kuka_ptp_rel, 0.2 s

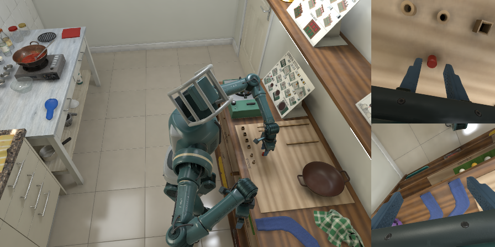R joints 44 94 -14 130 -67 111 -138, 271 -366 297, 0 0 -100, 0 100 0, 110. L joints 92 37 -113 103 -93 68 -99, 440 156 49, 0 0 -100, -26 97 0, 38. Torso joints 431. Base. Camera 139 -852 1390, -12 65 -75, 99 16 -1

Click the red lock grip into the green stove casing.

R: PTP_REL {A1 0.02, A2 0.05, A3 0.00, A4 0.03, A5 0.04, A6 -0.03, A7 0.01}
L: PTP_REL {A1 -1.24, A2 -0.49, A3 -0.39, A4 -0.84, A5 -1.02, A6 -1.00, A7 0.09}
L: GRIP(27.9)
